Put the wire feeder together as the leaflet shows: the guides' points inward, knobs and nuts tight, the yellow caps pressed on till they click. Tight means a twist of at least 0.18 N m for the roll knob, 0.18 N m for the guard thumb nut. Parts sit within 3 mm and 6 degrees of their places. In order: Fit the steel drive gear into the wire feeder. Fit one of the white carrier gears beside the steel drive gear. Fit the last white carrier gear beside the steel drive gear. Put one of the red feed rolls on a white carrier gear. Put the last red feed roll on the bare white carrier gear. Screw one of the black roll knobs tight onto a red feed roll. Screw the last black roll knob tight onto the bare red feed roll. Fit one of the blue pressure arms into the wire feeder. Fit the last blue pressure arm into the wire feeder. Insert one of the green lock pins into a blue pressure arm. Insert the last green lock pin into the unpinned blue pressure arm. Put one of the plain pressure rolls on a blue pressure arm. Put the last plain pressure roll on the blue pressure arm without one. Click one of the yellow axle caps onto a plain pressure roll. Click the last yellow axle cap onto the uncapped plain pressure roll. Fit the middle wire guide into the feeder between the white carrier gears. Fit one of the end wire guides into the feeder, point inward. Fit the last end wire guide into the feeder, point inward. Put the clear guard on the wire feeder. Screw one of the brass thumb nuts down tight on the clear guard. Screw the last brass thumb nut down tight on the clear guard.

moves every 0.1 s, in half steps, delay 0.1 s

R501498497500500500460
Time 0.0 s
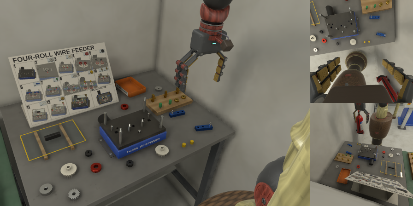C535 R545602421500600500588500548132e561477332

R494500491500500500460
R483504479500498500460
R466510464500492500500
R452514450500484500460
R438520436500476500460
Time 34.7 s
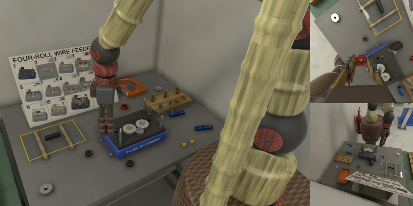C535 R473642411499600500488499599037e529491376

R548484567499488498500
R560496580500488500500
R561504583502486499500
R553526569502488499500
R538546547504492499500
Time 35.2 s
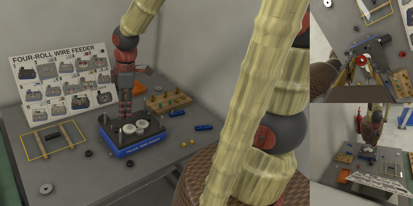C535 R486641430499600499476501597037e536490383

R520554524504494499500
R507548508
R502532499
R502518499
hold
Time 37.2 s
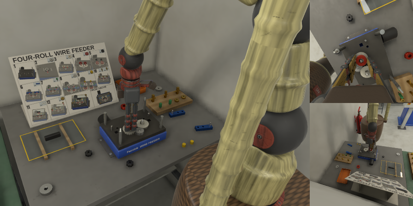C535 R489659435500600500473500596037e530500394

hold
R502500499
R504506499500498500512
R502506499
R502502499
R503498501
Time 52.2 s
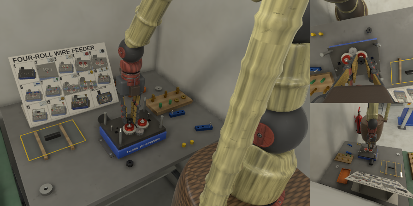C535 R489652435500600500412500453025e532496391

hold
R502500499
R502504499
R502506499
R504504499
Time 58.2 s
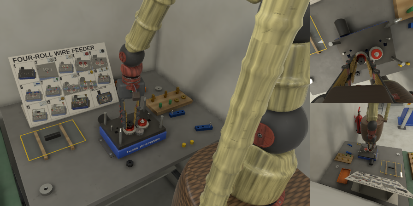C535 R490656435500600500590500543033e531499393

R502498499500392500500
R504498499500392500500
R504496499500392500500
R502496499500394500500
R502496499501394502500
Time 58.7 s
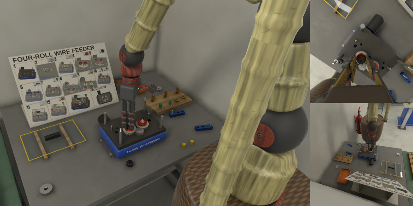C535 R490656435500600500512500599033e531499393

R502498499501392502500
R504496499500392500500
R502496499500392500500
R502496499500394500500
R502498499500394500500
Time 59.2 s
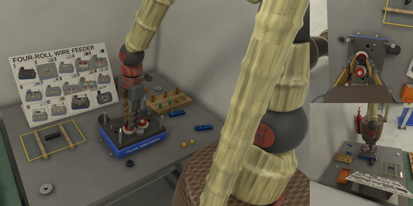C535 R490656435500600500423500563033e531499393

R504498499500392500500
R504496499501392502500
R504496499501398502485
R502496499500424500500
R502498499500452500500
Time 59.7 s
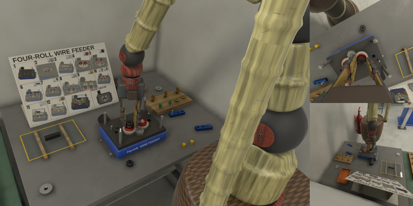C535 R490656435500600500405500470033e531499393

R502498499500476500500
hold
R502496499500506500500
R502496499501522502500
R502496499501556502500
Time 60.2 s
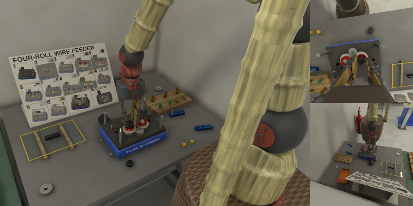C535 R489656435500600500413500451026e531499393

R503496501500588500500
R502496499500602500490
R504496499500604500500
R504496499500604500500
R502496499500604500500
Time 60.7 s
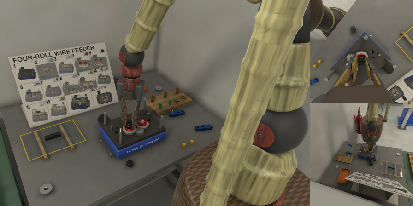C535 R490656435500600500403500524025e531499393

R502496499500604500500
R502496499500606500500
R502496499500606500500
R502496499500604500500
R502496499500604500500
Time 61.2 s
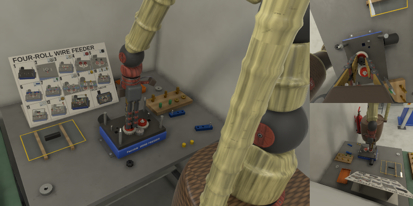C535 R490656435500600501466499594025e531499393

R502496499500604500500
R502494499498604501500
R502494499498604501500
R502494499500604500500
R502494499500604500500
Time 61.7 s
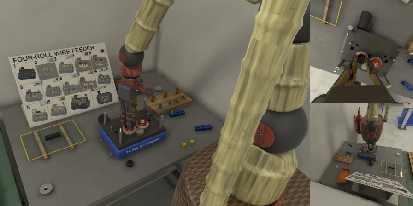C535 R490656435500600500559500581025e531499393

R503494501501606502500
R503494501501606502500
R503494501500604500500
R503494501500604500500
R503494501500604500500
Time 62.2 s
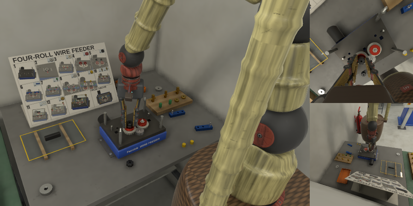C535 R489656435500600500600500496025e531499393

R503494501500604500500
R503494501500604500500
R503494501502604499500
R504494500502604499500
R504494500500604500500
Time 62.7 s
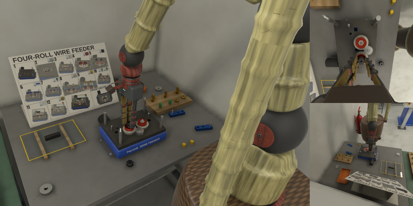C535 R489656435500600500553500415025e531499393

R504494500500604500500
R504494500500602500510
R504494499500590500508
R504494499500570500500
R504494499500540500500
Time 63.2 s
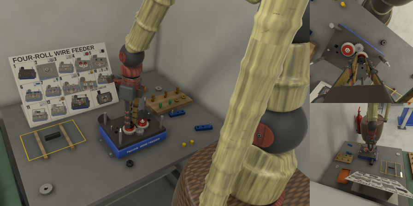C535 R489656435500600500463500407025e531499393

hold
R504496499
hold
hold
hold
R502496499500456500500
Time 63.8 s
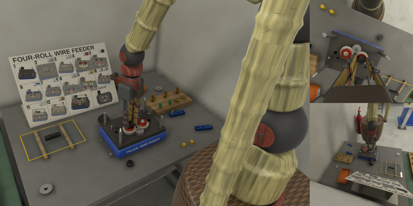C535 R490656435500600500448500415033e531499393

R504496499500410500500
R504498499500392500500
R504498499500392500500
R502496499500394500500
R502496499501394502500
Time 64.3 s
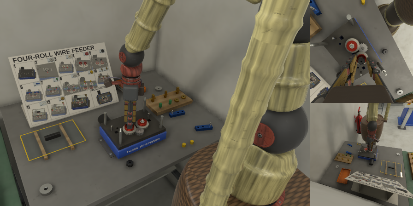C535 R490656435500600500518500402033e531499393

R502496499501392502500
R504498499500392500500
R504496499500392500500
R502496499500392500500
R503496501500392500500
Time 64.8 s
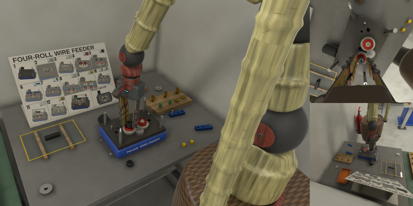C535 R490656435500600500593500462033e531499393

R503498501500392500500
R504498499500392500500
R504496499500392500500
R502496499500392500500
R502496499500394500500
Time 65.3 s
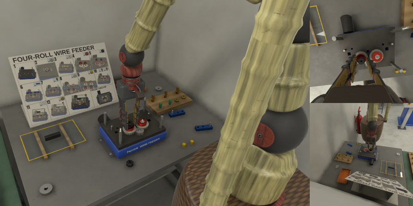C535 R490656435500600500581500559033e531499393

R502498499500394500500
R504498499501392502500
R504496499501392502500
R504496499500392500500
R502496499500392500500
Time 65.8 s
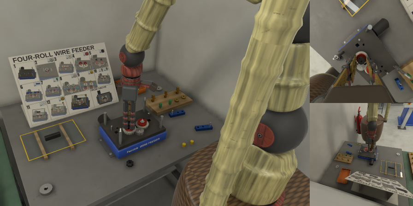C535 R490656435500600500494500600033e531499393

R502498499500392500500
R502496499500392500500
R502496499500392500500
R502496499501392502500
R504498499501392502500
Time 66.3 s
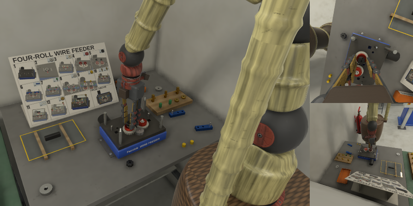C535 R489656435500600500412500548033e531499393

R504498499500394500500
R502496499500398500485
R502496499500422500500
R504498499500452500500
R504498499500476500500
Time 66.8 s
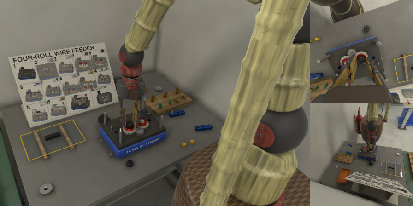C535 R489656435500600500409500459033e531499393

hold
R504496500500508500500
R504496500500524500500
R504496500500556500500
R504496500500588500490
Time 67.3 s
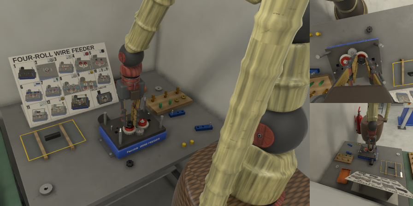C535 R489656435500600500410500456025e531499393

R504496500500604500500
R504496499500606500500
R504496499500606500500
R504496499500606500500
R504496499500606500500
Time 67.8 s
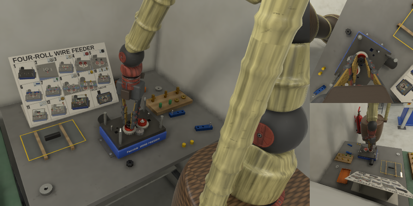C535 R489656435500600500410500543025e531499393

R504496499500604500500
R504496499500604500500
R504496499500604500500
R504496499500604500500
R504496499500606500500
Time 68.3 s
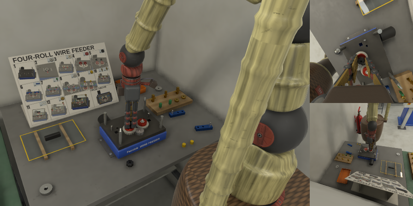C535 R490656435500600500486500599025e531499393

R502496499500606500500
R502496499500604500500
R502496499500604500500
R502496499500604500500
R502496499500604500500
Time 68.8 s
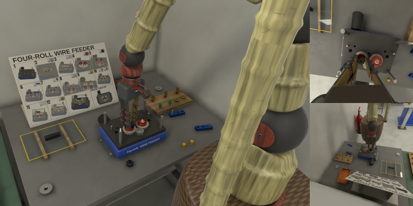C535 R490656435500600500574500567025e531499393

R502496499500604500500
R502496499500604500500
R502496499500604500500
R502496499500606500500
R503494501500606500500
